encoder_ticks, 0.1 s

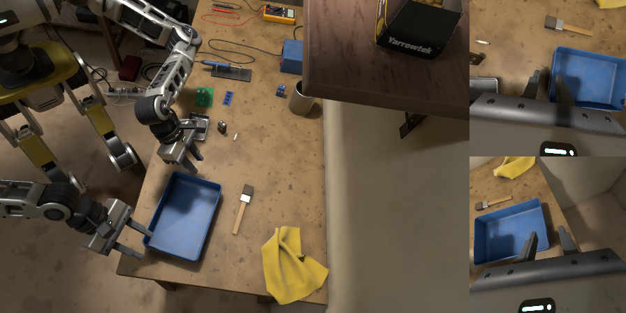R joints 80 14 -94 67 -118 40 -147, 640 23 97, 57 39 -72, 55 -84 -2, 42. L joints 57 40 -59 99 38 -97 79, 536 245 97, 40 25 -88, 54 -84 0, 30. Torso joints 379. Camera 861 50 820, -34 36 -87, 61 79 9
2957,2207,976,2811,707,2506,372,42,2696,2498,1380,3177,2482,944,2942,30,379

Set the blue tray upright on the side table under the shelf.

2899,2166,968,2727,640,2377,362,42,2675,2604,1396,3218,2523,991,2912,54,380
